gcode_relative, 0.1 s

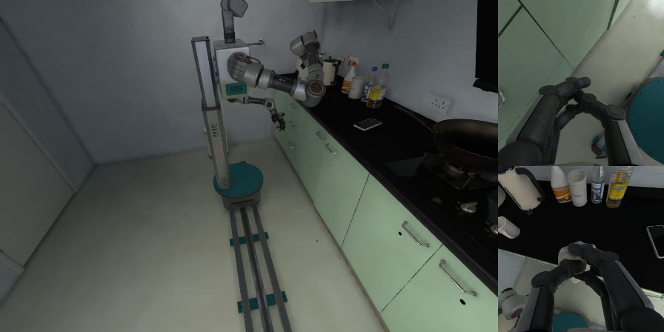R 571 -51 1070, 68 27 -68, 33 -94 -5, 1, tips 0 -8 144, 23 -10 142, 0 10 148, -23 -8 141. L 429 161 574, 37 -34 -87, -81 -57 -13, 0, tips 0 -3 140, 23 5 142, 0 -11 149, -23 4 142. Base. Camera -67 -1367 1422, 10 79 -61, 98 -17 -6

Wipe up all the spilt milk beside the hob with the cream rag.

T1 G91 G1 X0.0 Y0.0 Z0.0 A0.0 B0.0 C0.0 S0.0
T2 G91 G1 X0.0 Y0.0 Z0.0 A0.0 B0.0 C0.0 S0.1
T2 M100 (thumb) 0.0 -1.8 -0.9
T2 M100 (index) 0.0 1.2 -0.1
T2 M100 (middle) 0.0 0.8 -0.9
M100 (base) 0.0 -10.1 0.0
